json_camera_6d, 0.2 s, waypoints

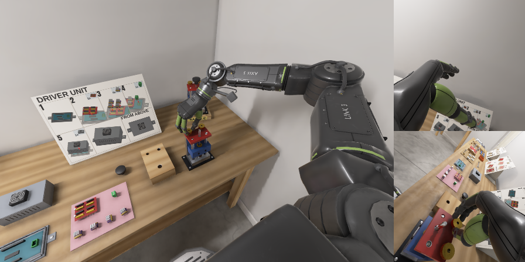R -29 -3 575, -10 74 66, -85 29 -45, 15, tips 12 30 123, 25 59 125, 6 62 125, -10 43 56, -22 42 51. L -349 -129 92, 25 -33 91, 83 55 -3, 96, tips 15 12 123, 21 -106 124, 4 -106 125, -13 -107 122, -28 -104 102. Base. Head -29 45. Camera 583, 0 -70 -71
{"right": {"position": [-0.029, -0.003, 0.575], "rotation": [0.524, 0.605, -0.599, -0.846, 0.286, -0.450], "gripper": 0.015, "thumb": [0.012, 0.030, 0.123], "index": [0.025, 0.059, 0.125], "middle": [0.006, 0.062, 0.125], "ring": [-0.010, 0.043, 0.056], "little": [-0.022, 0.042, 0.051]}, "left": {"position": [-0.349, -0.129, 0.092], "rotation": [0.493, -0.767, -0.412, 0.834, 0.551, -0.026], "gripper": 0.096, "thumb": [0.015, 0.012, 0.123], "index": [0.021, -0.106, 0.124], "middle": [0.004, -0.106, 0.125], "ring": [-0.013, -0.107, 0.122], "little": [-0.028, -0.104, 0.102]}, "base": [0.000, 0.000, 0.000], "head": [-0.500, 0.787]}

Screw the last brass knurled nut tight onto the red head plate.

{"right": {"position": [-0.031, -0.004, 0.576], "rotation": [0.455, 0.632, -0.627, -0.884, 0.238, -0.403], "gripper": 0.001, "thumb": [0.026, 0.058, 0.112], "index": [0.021, 0.045, 0.119], "middle": [0.005, 0.047, 0.118], "ring": [-0.010, 0.043, 0.056], "little": [-0.022, 0.042, 0.051]}, "left": {"position": [-0.350, -0.129, 0.093], "rotation": [0.493, -0.767, -0.412, 0.834, 0.551, -0.026], "gripper": 0.096, "thumb": [0.015, 0.012, 0.123], "index": [0.021, -0.106, 0.124], "middle": [0.004, -0.106, 0.125], "ring": [-0.013, -0.107, 0.122], "little": [-0.028, -0.104, 0.102]}, "base": [0.000, 0.000, 0.000], "head": [-0.500, 0.787]}
